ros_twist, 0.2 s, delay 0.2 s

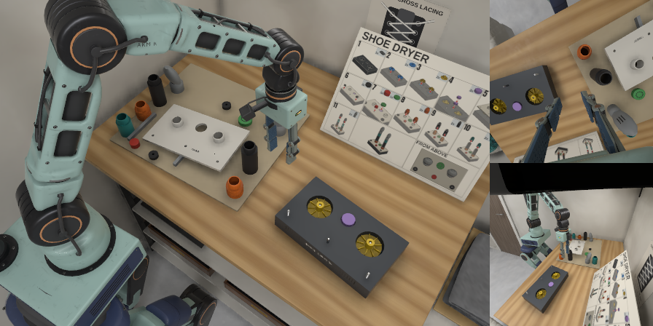R 448 -258 954, -1 -5 -100, 25 97 -5, 48. Base. Camera -115 -528 1746, 49 33 -81, 52 -86 -4

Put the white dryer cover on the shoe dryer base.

twist: {linear: {x: 0.017, y: 0.246, z: 0.000}, angular: {x: -0.07, y: 0.01, z: 0.27}}
gripper: {position: 0.048}
cmd_vel: {linear: {x: 0.000, y: 0.000}, angular: {z: 0.00}}
